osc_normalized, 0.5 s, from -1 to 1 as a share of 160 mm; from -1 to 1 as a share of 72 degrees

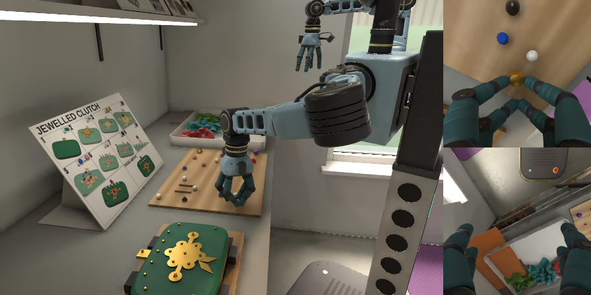R 365 -248 327, 0 0 -100, 0 100 0, 112, tips 19 -66 131, 19 66 131, -19 66 131, -19 -66 131. L 259 401 39, -2 1 -100, -53 -85 0, 17, tips 18 16 131, 19 -18 131, -19 -4 131, -19 7 131. Base. Camera -167 1001 476, 58 -73 -36, -78 -62 0

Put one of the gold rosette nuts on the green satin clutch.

[0.000, 0.000, 0.000, 0.000, 0.000, 0.000, -1.00, 0.000, 0.000, 0.000, 0.000, 0.000, 0.000, 0.000, 0.000, 0.000, 0.000, 0.000, 0.000, -0.002, 0.001, 0.079, 0.000, 0.000, 0.000, 0.96, 0.000, 0.000, 0.000, 0.000, 0.000, 0.000, 0.000, 0.000, 0.000, 0.000, 0.000, 0.000, 0.000, 0.000, 0.000]
